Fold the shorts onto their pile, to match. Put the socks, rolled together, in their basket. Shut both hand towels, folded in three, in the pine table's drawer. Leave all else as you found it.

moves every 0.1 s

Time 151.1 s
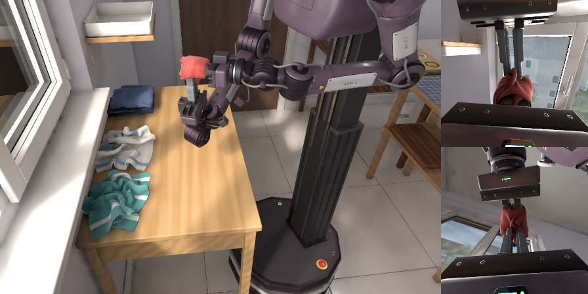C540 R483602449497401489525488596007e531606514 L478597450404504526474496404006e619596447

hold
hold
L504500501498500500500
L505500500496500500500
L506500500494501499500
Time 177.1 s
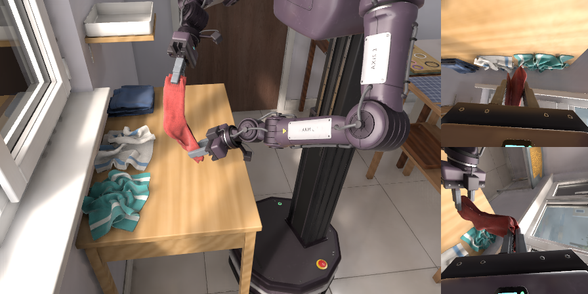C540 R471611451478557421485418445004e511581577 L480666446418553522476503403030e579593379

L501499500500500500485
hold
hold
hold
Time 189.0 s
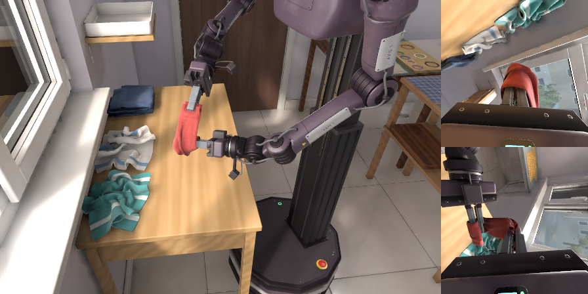C540 R482628444477548416487412453004e523589575 L476657447404509526472458413004e602604440

R501502501499500500500 L501499500518498496500
R500502501 L501499501517499496500
R500502501 L501499500517499496500e498500502
R500501500 L501498500518498496500e499500499
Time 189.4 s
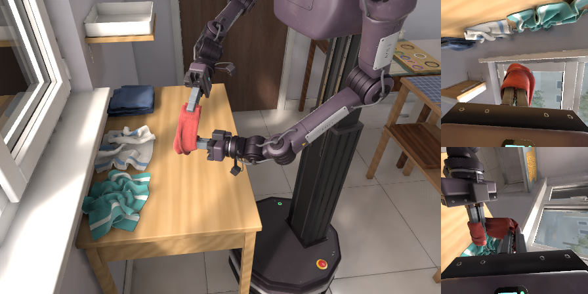C540 R481630445477548415487412454004e523589575 L476657447404508526473485405004e601604442

R500501500 L501498499518498495500
R500501500 L501499499517499495500e499500501
R500501501 L501499500517499495500
R500501501 L501499499517499495500e499500499
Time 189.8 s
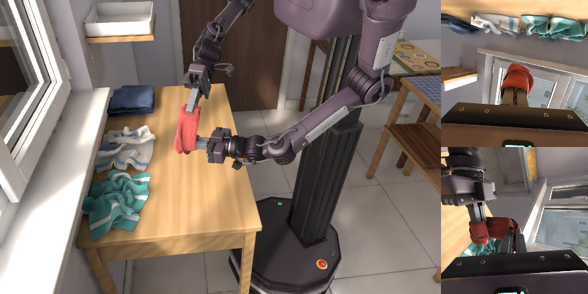C540 R481630445477548415487412454004e523589575 L476657447404508526475513404004e601604443

R500501501499500500500 L501499499517499496500e500500496
R500500500 L501499499513499497500
R500500500 L501499499508499498500
L501499500504499499500
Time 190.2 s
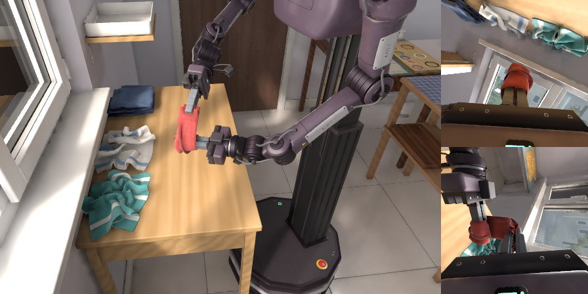C540 R480631446477547415487412455004e523588575 L476656447404507526477532408004e601604443

hold
hold
hold
hold
hold
R502499499 L501500499
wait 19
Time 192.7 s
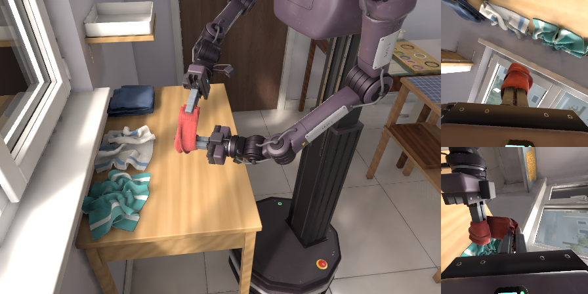C540 R480631445477547415487412455004e523588575 L476657447404507526478533408004e600604443

R502501504498500501500
R502504510497500501500
R502508515495500502500
R501510517494500502500 L501499499
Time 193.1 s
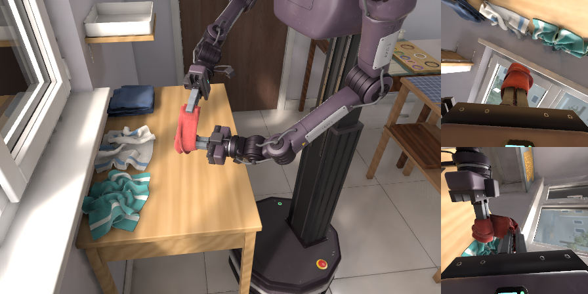C540 R480633449477543413489410459004e525586578 L476657447404507526478533408004e600604443

R501512517493500502500
R500513516492500502500 L501499499
R500515514491500503500
R501516513491500503500
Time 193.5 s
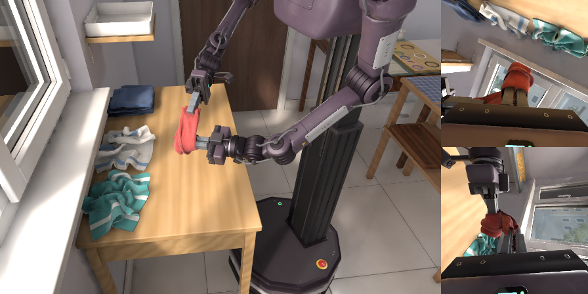C540 R480639457476531408492405470004e528584581 L476657447404508526478533408004e600604443

R502517510491500503500
R502518508491500503500
R500519507491500503500
R499520505490500502500
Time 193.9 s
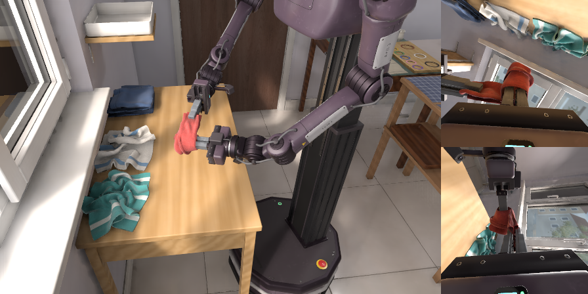C540 R480647461475517405496401484004e531588578 L476657447404508526478533408004e600604443

R498520503490501503500
R498520502490501503500
R498519498490500503500 L501499499501500500500
R499517495490500503500
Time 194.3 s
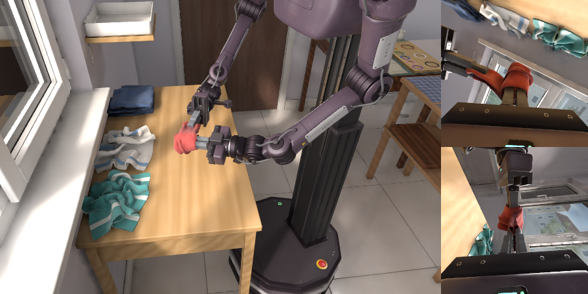C540 R478656462474500403500400500004e532595569 L476657447404508526478533408004e600604443

R499515494490500503500 L501499499
R500514494491500502514
R500510496494500502507
R501507500498500501519
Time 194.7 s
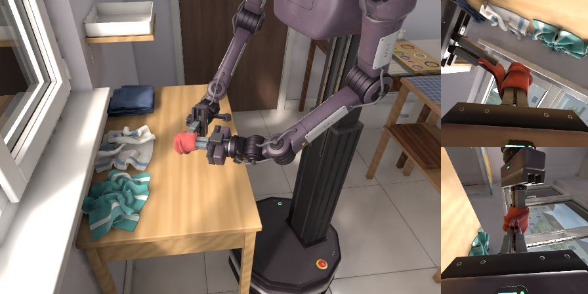C540 R478662459475486404503401514004e530601557 L476657447404508526478534408004e600604443

R502506502
R502503500500500500518
R501502500
R501501500501500500529
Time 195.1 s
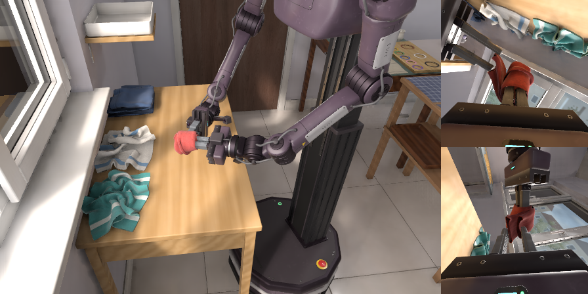C540 R478664459475485404503401514034e529602555 L476656447404507526478534408004e600604443

R501500501502500499500
R502498504504500499513
R502496508505500499500
R503495511505500499513
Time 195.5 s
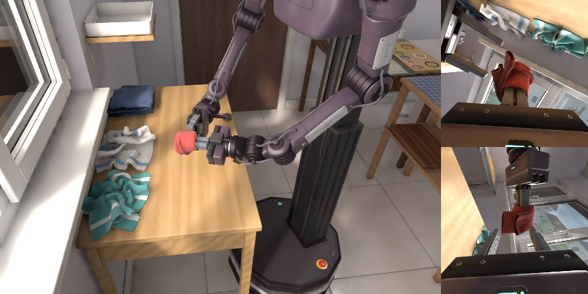C540 R478664461474491404502400509061e530600560 L476657447404507526478534408004e600604443

R503493513505500499500
R503491515505500499505
R502492513504500499500
R501494509503500499500
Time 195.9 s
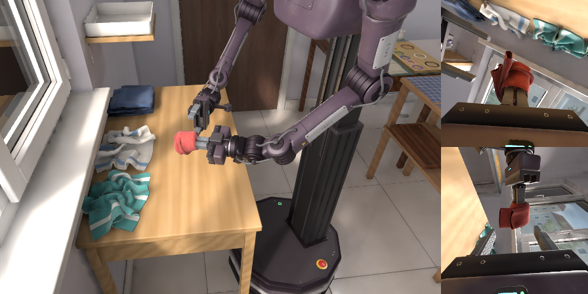C540 R479661468474499403500400501079e532595569 L476657447404507526478534408004e600604443

R501496504
hold
hold
hold
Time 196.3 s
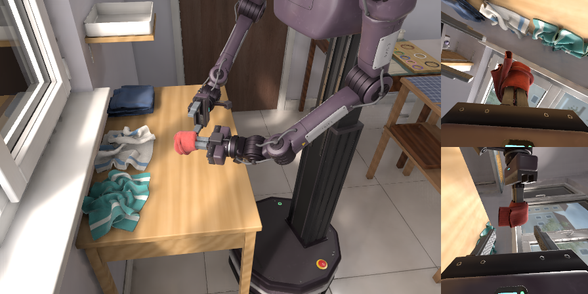C540 R479660469474500403500400500079e532594571 L476657447404508526478534408004e600604443

hold
hold
R499497494
R496496488
R495495484
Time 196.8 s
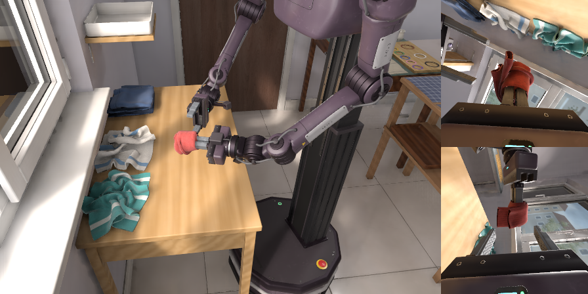C540 R478659466474500403500400500079e531595569 L476657447404508526478534408004e600604443

R494494482
R494496480
R495498479
R494499477
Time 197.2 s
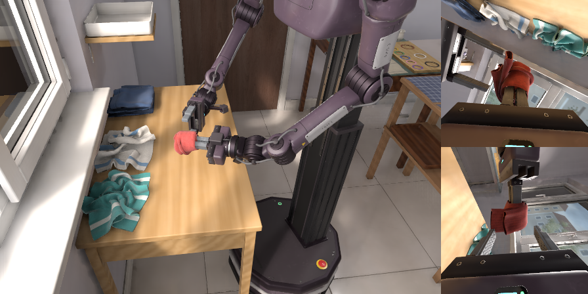C540 R475658458474500403500400500079e529597565 L476657447404508526478534408004e600604443

R493499475500500500503
R494500476
R496499477
R496498480
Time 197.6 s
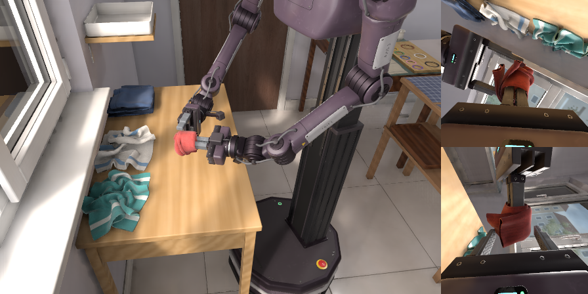C540 R472658447474500403500400501081e526600557 L476657447404508526478534408004e600604443

R497498484500500500488
R499499490
hold
R501499499
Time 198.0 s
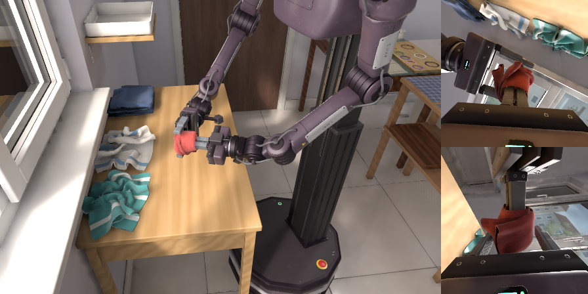C540 R471657442474500403500400501082e525601554 L476657447404507526478534408004e600604443

hold
R501499499500500500483
hold
R501499499
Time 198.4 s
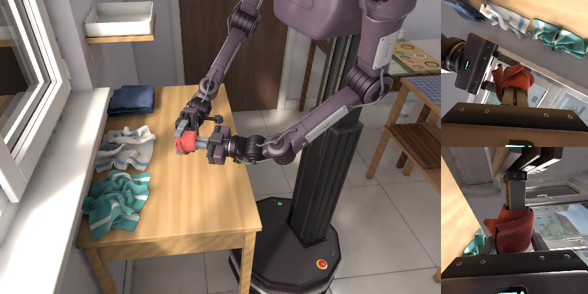C540 R471657442474500403499400500057e525601554 L476657447404508526478534408004e600604443

R501499499
R501499499500500501487
hold
hold
hold
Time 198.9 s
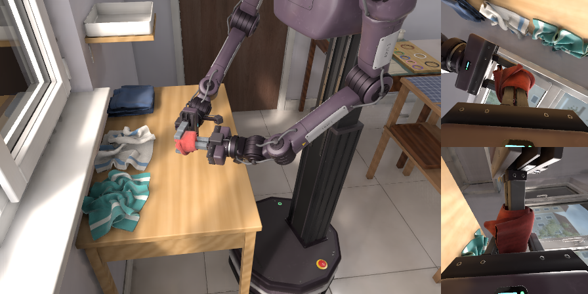C540 R470657442474499403500400501044e525601554 L476657447404508526478534408004e600604443

R502499500500500500490
R502499500500500500490
R502500500501500500496
hold
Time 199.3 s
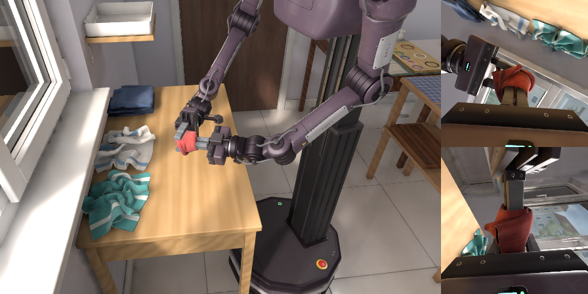C540 R470657442474500403500400500035e525601554 L476657447404508526478534408004e600604443

hold
hold
hold
hold
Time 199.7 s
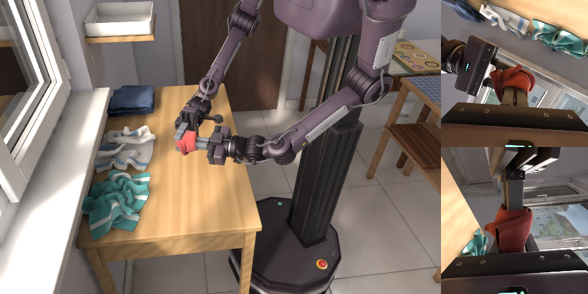C540 R470657442474500403500400500032e525601554 L476657447404508526478534408004e600604443

hold
hold
R502501500500500500490
R502501500500500500490
R503501500500500499494
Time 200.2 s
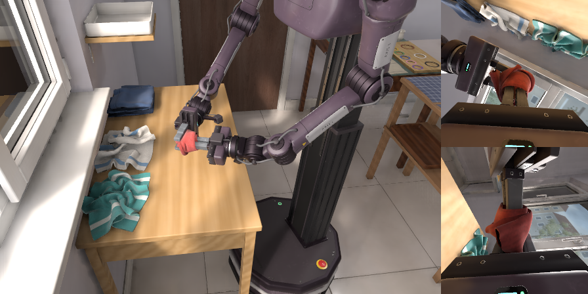C540 R470657442474499403500400501025e525601554 L476657447404508526478534408004e601604443

hold
R503501499501500500494
hold
hold
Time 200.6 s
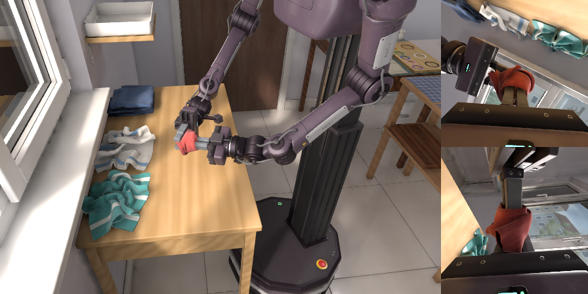C540 R470656442474500404500400500021e525601554 L476657447404508526478534408004e601604443

hold
R503501500500499500490
R503501500500499500490
R504501499500500500493
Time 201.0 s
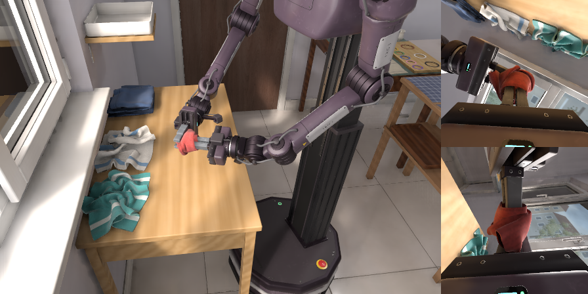C540 R470656442474500403500400500014e525601554 L477657447404508526478534408004e601604443

hold
hold
hold
R504501499501499499494
hold
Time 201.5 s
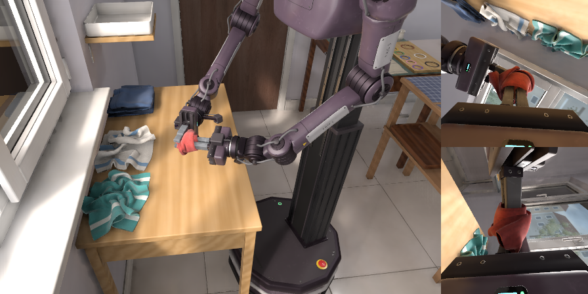C540 R470656442474500403500400500011e525601554 L477657446404508526478534408004e601604443

R503501499500500500500
hold
hold
L499498500500500501509
hold
